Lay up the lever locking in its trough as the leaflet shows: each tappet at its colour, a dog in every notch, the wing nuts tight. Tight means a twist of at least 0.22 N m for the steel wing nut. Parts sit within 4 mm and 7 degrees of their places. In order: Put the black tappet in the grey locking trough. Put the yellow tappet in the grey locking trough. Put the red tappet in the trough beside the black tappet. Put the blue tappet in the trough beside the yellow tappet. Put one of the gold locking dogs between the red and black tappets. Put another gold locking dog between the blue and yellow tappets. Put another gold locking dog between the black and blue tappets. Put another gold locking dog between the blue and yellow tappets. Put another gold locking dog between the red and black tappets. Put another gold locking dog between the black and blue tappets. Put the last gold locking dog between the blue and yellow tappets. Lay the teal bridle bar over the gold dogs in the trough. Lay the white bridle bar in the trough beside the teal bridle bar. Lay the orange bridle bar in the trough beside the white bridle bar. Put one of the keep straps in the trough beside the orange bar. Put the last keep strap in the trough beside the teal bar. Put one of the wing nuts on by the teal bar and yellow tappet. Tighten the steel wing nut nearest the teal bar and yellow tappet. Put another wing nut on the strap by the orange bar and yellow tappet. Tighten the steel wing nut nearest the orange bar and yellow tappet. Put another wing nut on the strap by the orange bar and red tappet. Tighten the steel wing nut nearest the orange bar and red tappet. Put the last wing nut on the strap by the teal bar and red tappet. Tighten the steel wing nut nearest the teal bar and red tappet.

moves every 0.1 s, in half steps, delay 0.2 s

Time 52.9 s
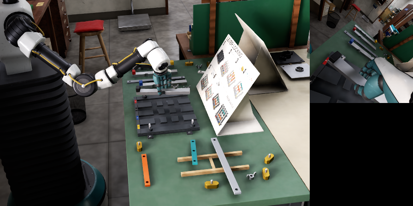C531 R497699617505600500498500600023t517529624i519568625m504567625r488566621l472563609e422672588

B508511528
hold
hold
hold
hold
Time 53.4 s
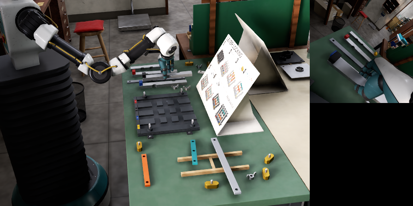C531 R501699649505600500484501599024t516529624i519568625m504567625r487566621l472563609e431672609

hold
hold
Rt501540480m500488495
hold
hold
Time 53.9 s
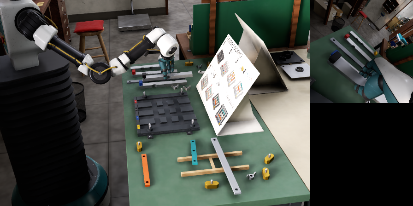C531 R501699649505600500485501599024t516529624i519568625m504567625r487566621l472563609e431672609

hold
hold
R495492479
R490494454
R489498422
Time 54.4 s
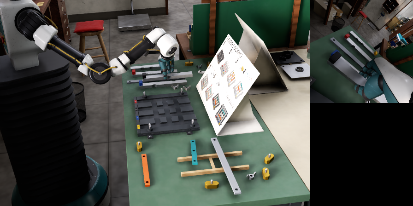C531 R501699648505600500485501599024t515529624i519568625m504567625r487566621l472563609e431672608

R487498409t500540480
R488496399
R487494398
R486492400
R485492402
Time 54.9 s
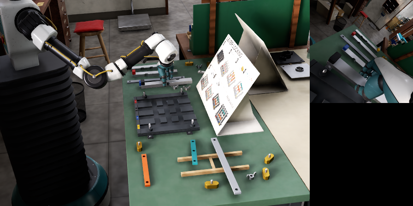C531 R499700631505600500485500599024t514529624i519567625m504567625r487567621l472563609e428670593

R487500402
R489512409
R490522437
R493524470
R496516494
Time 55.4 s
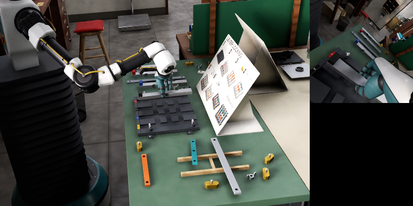C531 R497702607505600500485500599024t514529624i519567625m504567625r487567622l472563609e423662575

R497504501
hold
R496492501
hold
hold
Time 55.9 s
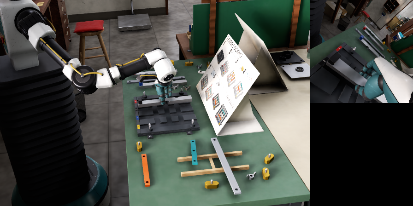C531 R497707603505600500485500599024t514529624i519567625m504567625r487567622l472563609e422662574

hold
R496488501499502496500
R492488497499502491500
R491492497499502491500
R492498499
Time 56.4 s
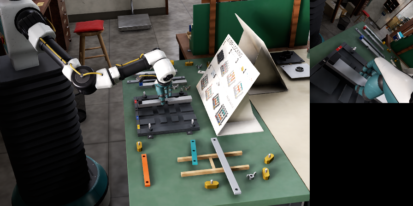C531 R497707603507600500485501599024t513529624i519567625m504567625r487567622l472563609e422662574

R496502501
R497504501
R497502501t503540481r500494498
R495500502
R496496501
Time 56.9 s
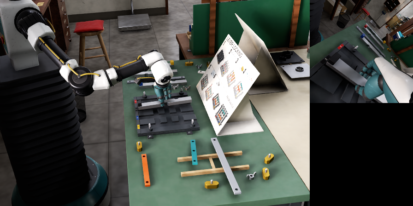C531 R496709603509600500486502599024t513529624i519567625m504567625r487567622l472563609e419662571

R496494499
R498492495
R498492493
R498494495
R496494499
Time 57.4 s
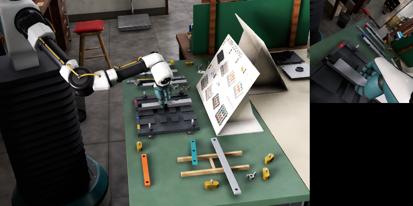C531 R496711602509600500486502599024t514529624i519567625m504567625r487567621l472563609e419662571

R495496502500500500500
R494496504499500502500
R494498504
R492500504
R493502502
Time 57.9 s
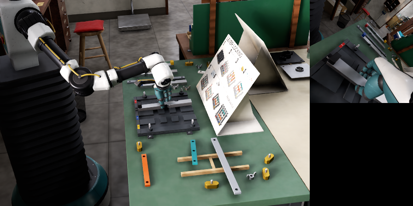C531 R496711602508600500486502599024t514529624i519567625m504567625r487567621l472563609e419663572

hold
R493502502499500502500
hold
hold
R493504502t502530488i502482494m500492497r500497499
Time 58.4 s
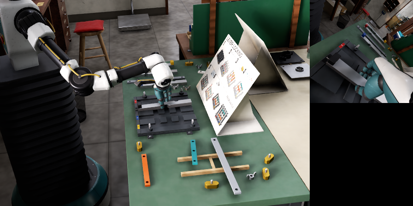C531 R496712602508600500486501599024t513528624i518566625m504567625r487566621l472563609e420663573

Rt500509498i501495499m500498499r500499500
R493502502t500499500i500501500m500501500r500501500l500501500
R494500500t500497500i499504500m500504500r500504500l500504500
R494498500t500495499i499506500m500506500r500506500l500507500
R496494501t502490499i501511500m500510500r500508500l500512500
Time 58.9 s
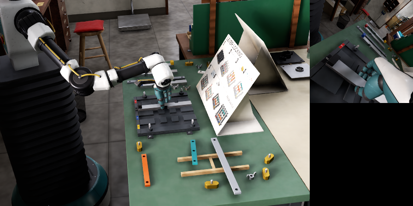C531 R496712602508600500486501599027t513525625i519567625m503568625r487567621l472564609e420663573

R496482501t502493500i502512501m501505500r501505500l500510500
R497472508t501497500i503508500r501503500
R495462540i502499500
R492462580499500502500i501495500m500499500
R487470616
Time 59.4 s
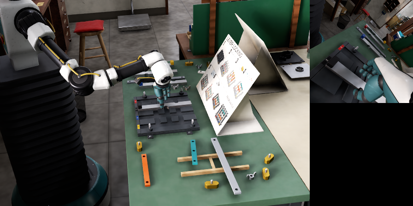C531 R496709603507600500486501599045t515518624i520580625m504576625r487575621l472577609e420662572

R485484635
R486494643501502503500
R486498643
R486496643501502503500
R485496643499500502500
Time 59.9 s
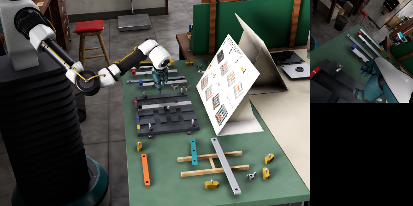C531 R493704632506600500487501599042t515518624i521575625m504575625r488575621l472577609e422671585

R485494641499500502500
R486496643499500502500
R488496644501502503500
R486496643
R485496641499502502500
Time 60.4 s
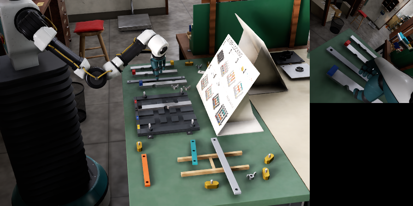C531 R490704666503600500487501599042t515518624i521575625m504575625r488575621l472577609e423680617

R484494638
R485496641499500502500
R485496636
R487498612502500501500
R490498577
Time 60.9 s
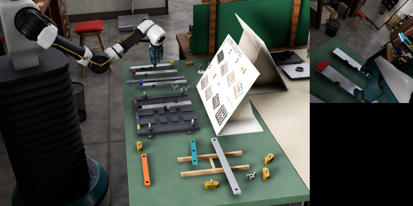C531 R487704700500600499488501599042t515518624i521575625m504575625r488575621l472577609e422676647

R497498539
R499498516
R499498504
hold
hold
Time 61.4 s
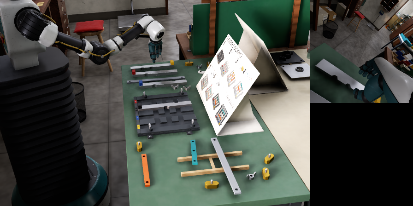C531 R486705714500600500488500599042t515518624i521575625m504575625r488575621l472577609e421669659

hold
R498508499
R498522499
R497538497
R499544497
R499538497
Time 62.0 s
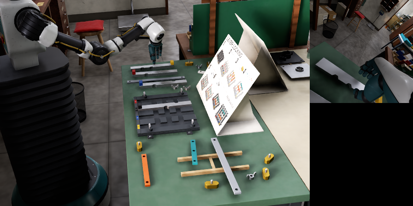C531 R486708714500600500488500599042t515518624i521575625m504575625r488575621l472577609e421669659

R498526499
R498512499
R498506499
R498500499
hold
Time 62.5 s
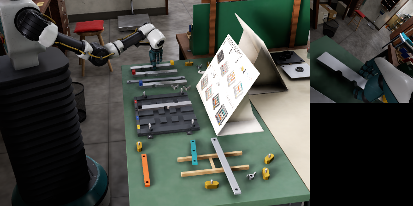C531 R487715714500600500488500599042t515518624i521575625m504575625r488575621l472577609e420671658

hold
Rt500504500i500496500m500495500r500495500l500494500
hold
Ri500495500l500494500
Rt500503500i500496500m500495500r500496500l500495500
Rt500503500i500496500r500496500l500495500
